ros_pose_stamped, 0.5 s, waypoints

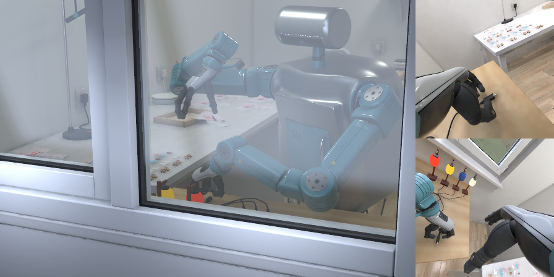R 420 -202 259, 0 0 -100, 100 0 0, 96, tips 15 -12 123, 21 106 124, 4 106 125. L 436 -123 16, -28 -20 -94, -58 82 0, 13, tips 18 -27 107, 17 -66 108, 6 -44 74. Camera 1492 1546 703, -52 -82 -25, -84 54 -1
right_pose: {position: {x: 0.4205, y: -0.2017, z: 0.2586}, orientation: {x: -0.707, y: -0.707, z: 0.000, w: 0.000}}
right_gripper: {position: 0.0960}
right_thumb: {thumb_x: 0.0150, thumb_y: -0.0119, thumb_z: 0.1231}
right_index: {index_x: 0.0212, index_y: 0.1056, index_z: 0.1243}
right_middle: {middle_x: 0.0040, middle_y: 0.1061, middle_z: 0.1253}
left_pose: {position: {x: 0.4365, y: -0.1227, z: 0.0159}, orientation: {x: 0.299, y: -0.938, z: 0.054, w: 0.165}}
left_gripper: {position: 0.0128}
left_thumb: {thumb_x: 0.0175, thumb_y: -0.0273, thumb_z: 0.1068}
left_index: {index_x: 0.0175, index_y: -0.0663, index_z: 0.1077}
left_middle: {middle_x: 0.0061, middle_y: -0.0438, middle_z: 0.0740}

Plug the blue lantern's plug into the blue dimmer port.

right_pose: {position: {x: 0.4206, y: -0.2019, z: 0.2586}, orientation: {x: -0.707, y: -0.707, z: 0.000, w: 0.000}}
left_pose: {position: {x: 0.4382, y: -0.1238, z: -0.0041}, orientation: {x: 0.298, y: -0.939, z: 0.055, w: 0.164}}
left_gripper: {position: 0.0123}
left_thumb: {thumb_x: 0.0175, thumb_y: -0.0274, thumb_z: 0.1068}
left_index: {index_x: 0.0175, index_y: -0.0662, index_z: 0.1075}
left_middle: {middle_x: 0.0061, middle_y: -0.0440, middle_z: 0.0741}
